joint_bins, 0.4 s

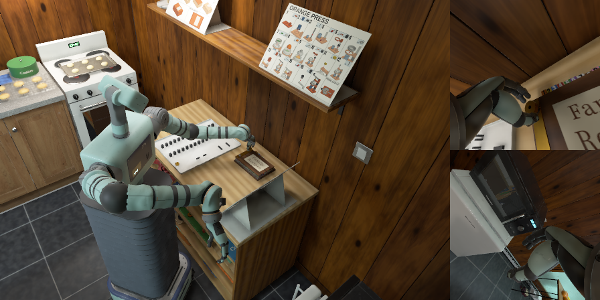R joints 123 61 -117 95 113 -98 111, 533 -297 398, -16 -25 -95, 82 -57 1, 55, tips 13 6 105, 18 73 105, 4 74 106. L joints 14 43 13 68 31 -87 88, 408 654 66, 1 0 -100, -20 -98 0, 31, tips 12 -17 105, 20 -60 105, 5 -61 105. Torso joints 340. Base. Camera 742 -889 1391, -23 72 -65, 94 33 3

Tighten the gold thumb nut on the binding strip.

128 128 128 128 128 128 128 174 128 128 128 128 128 128 128 128 128 133 129 134 115 124 122 140 95 128 128 128 128 128 128 128 128 128 128 128 128 128
